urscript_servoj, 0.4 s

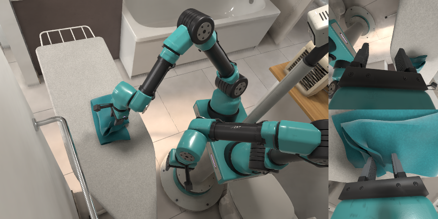R joints -17 39 108 -35 35 32, 632 -111 928, 14 4 -99, 23 -97 0, 40. L joints -21 11 128 -25 51 111, 443 198 1055, 0 0 -100, 96 -29 0, 66. Camera 737 456 1939, -28 -48 -83, -96 22 19
servoj([-0.3031, 0.6856, 1.8894, -0.6183, 0.6139, 0.5660]) # right
rq_move(147) # right
servoj([-0.3616, 0.2003, 2.2281, -0.4284, 0.8912, 1.9368]) # left
rq_move(75) # left

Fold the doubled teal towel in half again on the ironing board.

servoj([-0.3133, 0.6830, 1.9016, -0.6260, 0.6098, 0.5843]) # right
